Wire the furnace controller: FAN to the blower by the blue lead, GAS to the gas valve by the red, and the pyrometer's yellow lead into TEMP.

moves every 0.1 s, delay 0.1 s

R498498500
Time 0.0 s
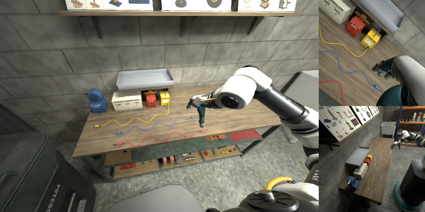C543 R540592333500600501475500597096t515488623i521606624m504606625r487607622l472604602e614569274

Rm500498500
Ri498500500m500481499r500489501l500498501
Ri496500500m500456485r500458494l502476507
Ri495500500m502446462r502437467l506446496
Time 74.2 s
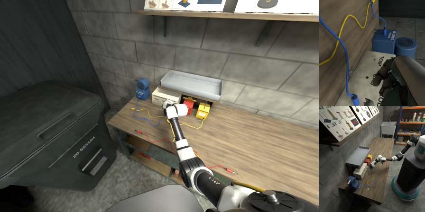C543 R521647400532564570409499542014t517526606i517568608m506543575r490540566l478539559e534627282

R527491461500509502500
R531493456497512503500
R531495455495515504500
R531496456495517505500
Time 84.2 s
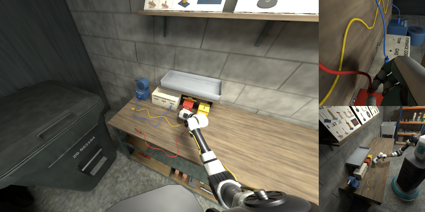C543 R550659391531563571409499540003t517534606i518558608m506545562r490543555l478542551e562630270

Rt500503498i501494497
Rt500502498i501495497
hold
hold
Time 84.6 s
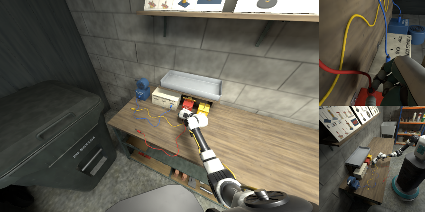C543 R550660392531563571409499541003t517534606i518558608m506545562r490543555l478542551e561629271

hold
R500498498
R500498497
hold
hold
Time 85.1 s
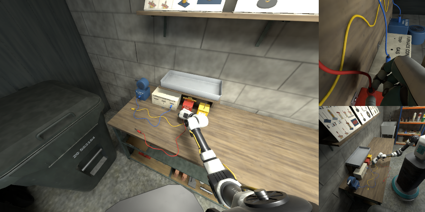C543 R550660392531563571409499541003t518534606i518558608m506545562r490543555l478542551e562629271

hold
R499495503497499501500
R499493506495498502500
R499492507495498502500t499503498
R499495506497498502500t499502498
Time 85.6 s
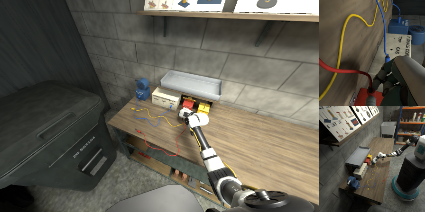C543 R550659393529566569408499539003t518534606i518558608m506545562r490543555l478542551e562628274

R500496505499499501500
R502498503
R502498504
R502497505
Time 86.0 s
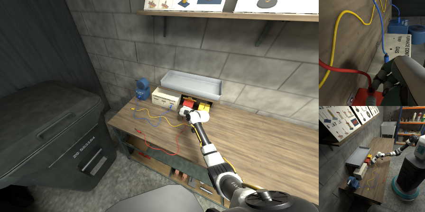C543 R551658395527569568407499538003t517534606i518558608m506545562r490543555l478542551e562626277

R503497507t499503498
R503498507t499502498
hold
R500497501500500500500t499503498
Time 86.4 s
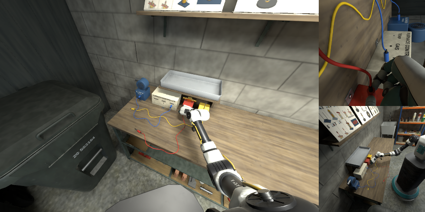C543 R552658398527569567407499538003t518534606i518558608m506545562r490543555l478542551e562625280

Rt499504498i501493497
Rt499505497i501492496
Rt500506496i502491495
Rt500503498i501496498
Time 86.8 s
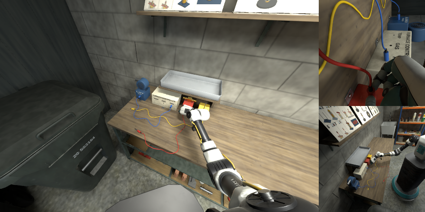C543 R552658399527569567408499538003t518534606i518558608m506545562r490543555l478542551e562625280

Rt499500500i500499500
Rt500498500i500502500
Rt499495502i499504500
Rt500493501i499508500m500499503r500499502l500499501
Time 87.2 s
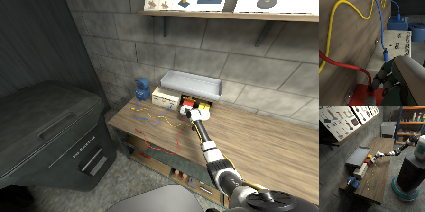C543 R552658399527569567408499538005t518532606i518559608m506545562r490543555l478542551e562625280

Rt500496500i499506500m500499506r500498506l501498505
Rt500499499r500499504l500499503
Rm500500506r500499503l501498503
R498498496m500500505r500499505l501498503
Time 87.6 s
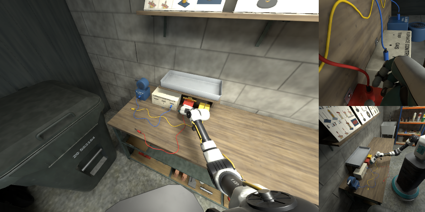C543 R552658399527569567408499538013t518527607i517566608m506544568r490541560l478540555e562625280

R496498492m500499505
R494498489r500500504
R494498488l500500501
R496498490l500500501
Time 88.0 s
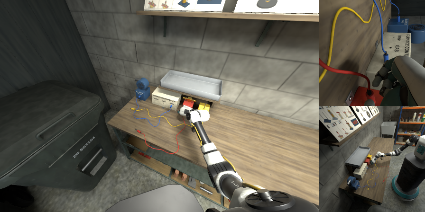C543 R551658396527569567407499538012t517528606i517566608m506543574r490540565l479538558e562626278

hold
Rl500501501
hold
hold
R499500499t500505500i501495500l500500501
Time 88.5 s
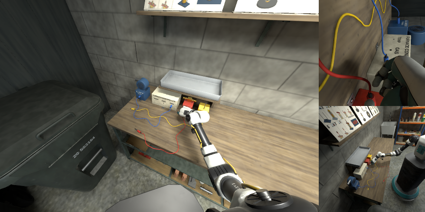C543 R550658394527569567407499538012t517528606i517566608m506543574r490540566l479539559e562627276

R500502499t500503499i500497499l501500500
Rt500504500i500496500
Ri500495500
R499498499
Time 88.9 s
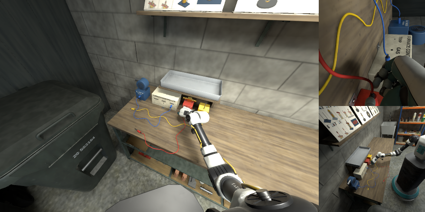C543 R550659394527569567408499538006t518532606i518563608m506543574r490540566l479539559e562627276

Rt500502500i501495500l500500501
Rt500503500i501495500
Rt500503500i501495500
Rt500503500i500495500
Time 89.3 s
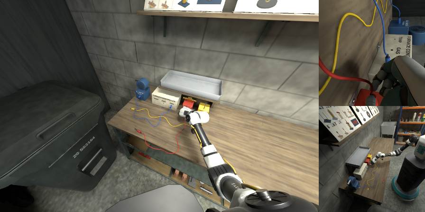C543 R550659394527569567408499538000t517534607i519557608m506543574r490540566l479539560e562627276

Rt500498500i500495499
Ri501494499
Rt501504497i501495497l500500499
Rt501510496i502493495m500500497r500500497l500500497
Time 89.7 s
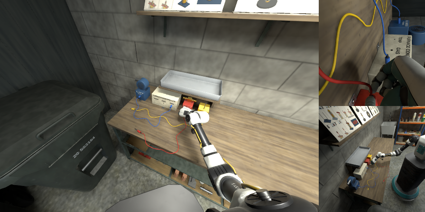C543 R550659394527569567408499538000t517532607i519553609m506543574r490540566l479539560e562627276

Rt501514493i502490492
R500498500m500500497r500500497l501500497
R500497501i501490494m500500497r500500497l501501497
R501497502m500500497
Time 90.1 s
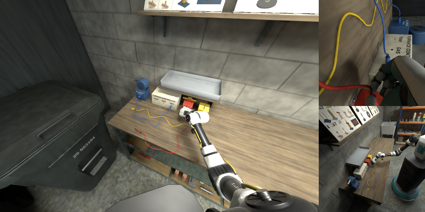C543 R550659394527569567408499538000t518535606i520552607m506543570r491540562l479539556e562627276

R502497503m500500497r499500497l500500498
R503497506t501513493m500500497r499500497l500500498
R504496508m500500497l500500498
R505496509
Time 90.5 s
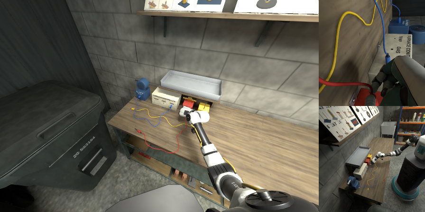C543 R551659396527569567408499538000t519535606i519552607m506543566r490540559l479540553e563626277

R505497509m500501498r500501498l500501498
R506497509
R507496511
R507495512m500501498r500502499l500501499
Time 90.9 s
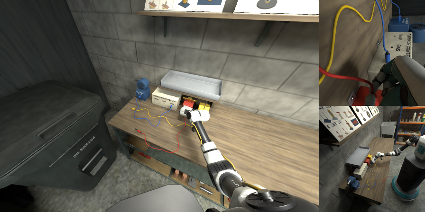C543 R552659398526570567408499538000t520536605i519553607m506544564r490541557l478541551e563625280

R507495512
hold
hold
R503495502
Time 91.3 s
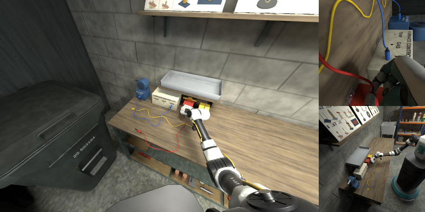C543 R553659400526570567407499538000t520536605i519553607m506545562r490542556l478542551e562624282

R502496500
R501496498
R500496496
hold
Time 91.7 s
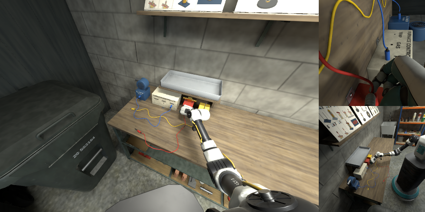C543 R553659399527569567408499538000t519536606i519554608m506545562r490542556l478542551e562624280

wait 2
Rt500510495i502490494m500500501l500500501
Rt499502499i500499497m500499505r500500503l500500503
Rt498493500i498510499m500497508r500498508l501498506
Rt498490501i498513500m500499507r500498508l501498507
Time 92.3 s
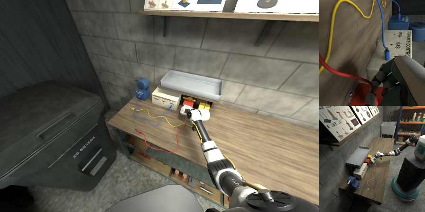C543 R553659398527569567408499538000t519536606i519555608m506544566r490542558l478542553e562625280

Rt499490502i499512500m500500505r500499503
Rt499495500i499506500m500501504r500500502l500499503
Rm500500503r500500502
Rt500500499i500499500m500500502
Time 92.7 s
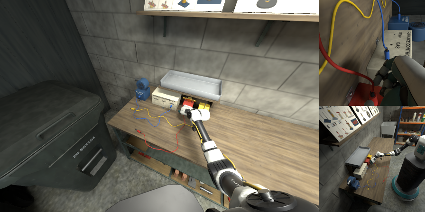C543 R553658398527569567408499538014t517526607i517568608m506543573r490540564l478539559e563625280

R498495497i500499500
R496489493
R494483488
R492479484
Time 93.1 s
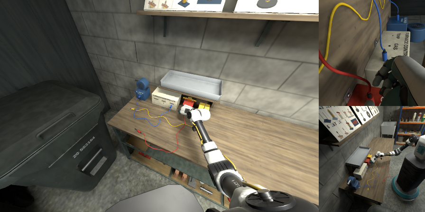C543 R552656397527569567407499538014t517526606i517568608m506543574r490540566l478539560e563625279

R491479482
R491481482
R493486486
R496492493
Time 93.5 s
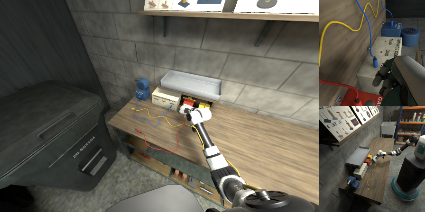C543 R548649390527569568407499538014t517526606i517568608m506543574r490540566l478539560e565627274

hold
hold
hold
hold
B501503505
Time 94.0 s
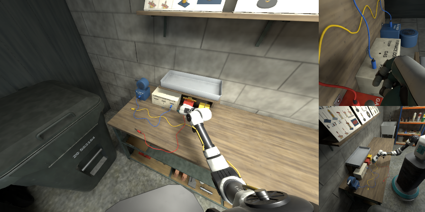C543 R548648389527569567408499538014t517526606i517568608m506543574r490540566l478539560e565627273

B504510518
R498498499 B508520536
B511528550
B513532557
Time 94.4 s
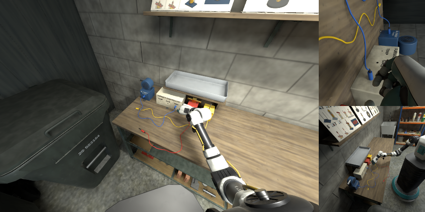C543 R547648390526569568407498538014t517526606i517568608m506543574r490540566l478539560e563627273

B512531555
B510526547
B507516531
B503508516
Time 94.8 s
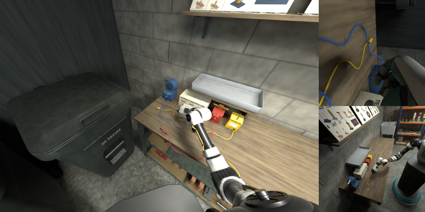C543 R549648389527569567408500538014t517526606i517568608m506543574r490540566l478539560e567627272

B504506514
B510512528
B516521544
B519527555
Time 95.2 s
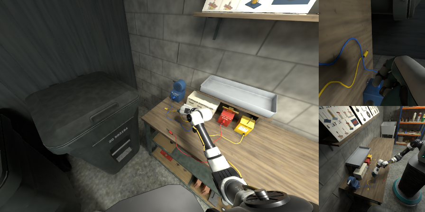C543 R548648390526569568407498538014t517526606i517568608m506543574r490540566l478539560e563627274

B520528557
B518524551
B513517537
B506509520
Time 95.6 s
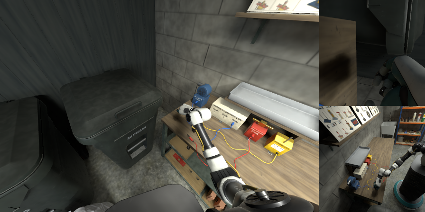C543 R549648389527569567408500538014t517526606i517568608m506543574r490540566l478539560e567627272

hold
hold
hold
hold
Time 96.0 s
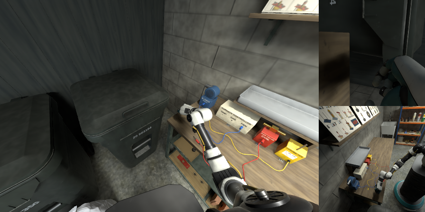C543 R549648389527569567408499538014t517526606i517568608m506543574r490540566l478539560e566627272

hold
hold
hold
hold
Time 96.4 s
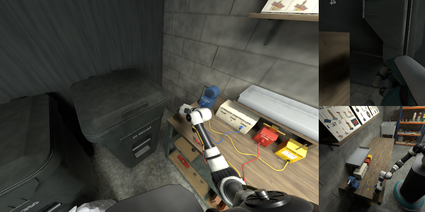C543 R548648389527569567408499538014t517526606i517568608m506543574r490540566l478539560e565627273

R501495492500502502500
R503491486500505505500
R504491482500509508500
R505492482500512510500
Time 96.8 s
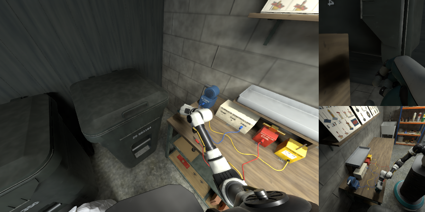C543 R549647387527570566409496541014t517526606i517568608m506543574r490540566l478539560e567628270

R505494482499514512500
R506494483499515513500
R505496483499516513500
R504497484500516513500
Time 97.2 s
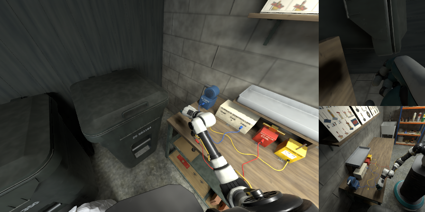C543 R551644380527575561420482557014t517526606i517568608m506543574r490540566l478539560e572628262

R503498484500515513500
R504498485500515513500
R505498485499515513500
R505498486499515513500
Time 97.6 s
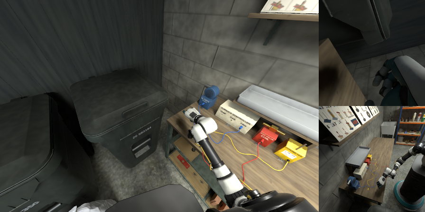C543 R553644374525580555439469573014t517526606i517568608m506543574r490540566l478539560e573630255

R505499486499516513500
R504500486500516513500
R503499487500515513500
R503499487499515513500
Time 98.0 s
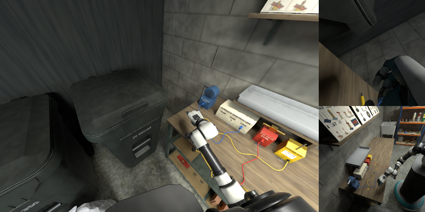C543 R555644368521585549464460584014t517526606i517568608m506543574r490540566l478539560e574630249

R503499487499515513500
R503500487499515513500
R503500487499515513500
R504500487499515513500
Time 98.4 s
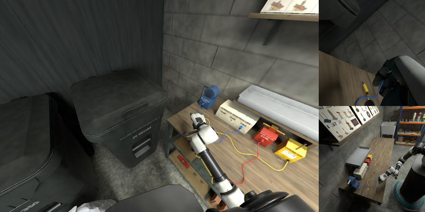C543 R557644363514589544491456590014t517526606i517568608m506543574r490540566l478539560e573631244

R504501487500516513500
R504503487499516513500
R503502488499515513500
R503502488499515513500
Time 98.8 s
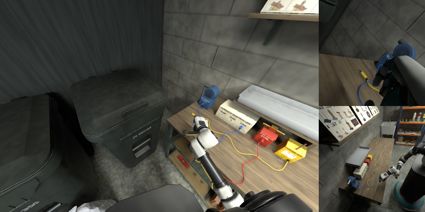C543 R559645357506591542519458589014t517526606i517568608m506543574r490540566l478539560e572631240

R504502487499515513500
R505502487499515513500
R504503487499515512500
R504504486499515513500
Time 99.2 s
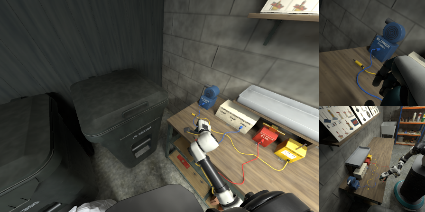C543 R561647352497591540545465582014t517526606i517568608m506543574r490540566l478539560e572631236

R504503486500515513500
R504503485499515513500
R504505485499515513500
R504506485499516513500
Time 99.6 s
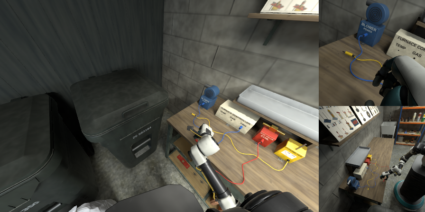C543 R563648346489590542567476570014t517526606i517568608m506543574r490540566l478539560e572631232

R505507484499515513500
R504508483499515513500
R505510482499514511500
R505512482499512510500
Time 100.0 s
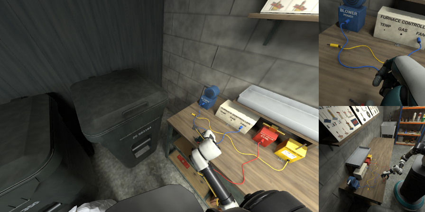C543 R565652340481588544584491553014t517526606i517568608m506543574r490540566l478539560e574629228

R505515482499507506500
R504516483
R502510489
hold
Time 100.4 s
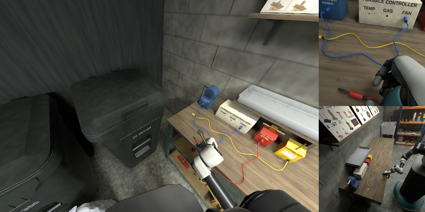C543 R567658332478586546590500543014t517526606i517568608m506543574r490540566l478539560e576627221

hold
R499499501
hold
hold
hold
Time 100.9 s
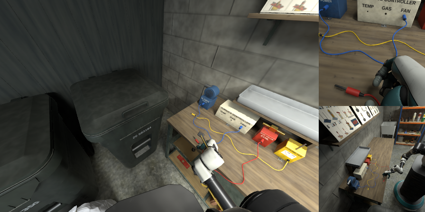C543 R568659331478586546590500543014t517526606i517568608m506543574r490540566l478539560e576626220

R498499502
hold
hold
hold
R498503508501500500500
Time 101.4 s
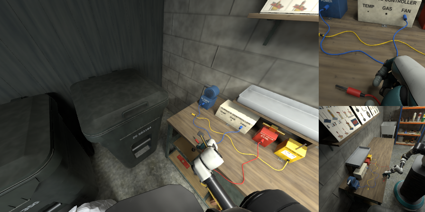C543 R567659332478586546590500543014t517526606i517568608m506543574r490540566l478539560e576627220

R496507516
R495511521501500500500
R495514520
R497517513
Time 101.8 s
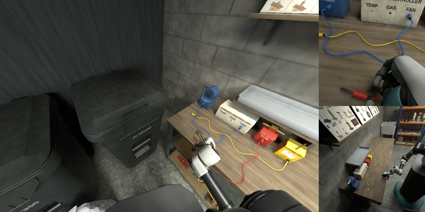C543 R566662337478586547590500544014t517526606i517568608m506543574r490540566l478539560e571630225

R498516507
R499512502
R499508501
hold
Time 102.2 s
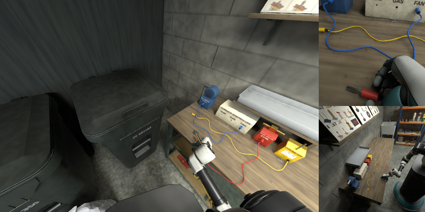C543 R566669341478586547590500544014t517526606i517568608m506543574r490540566l478539560e567632227

hold
hold
Rt500504500i500495500
hold
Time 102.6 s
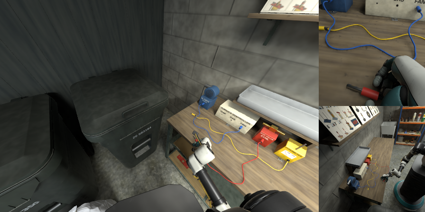C543 R566670341478585547590500544014t517526606i517568608m506543574r490540566l478539560e567632227

Rt500504500i500495500
Ri500495500
Rt500502500i500495500
Rt500502500i500495500
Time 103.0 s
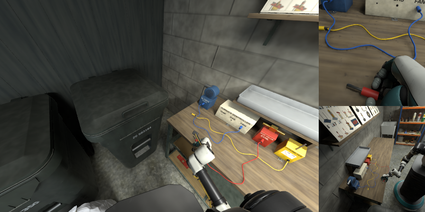C543 R566670341478585547590500544007t517531606i518562608m506543574r490540566l478539560e567632227

Rt500503500i500495500
Rt500500499i500498499
Rt501504498i501495497m500500498r500500498l501500498
Rt501508495i502492494m500500497r500500497
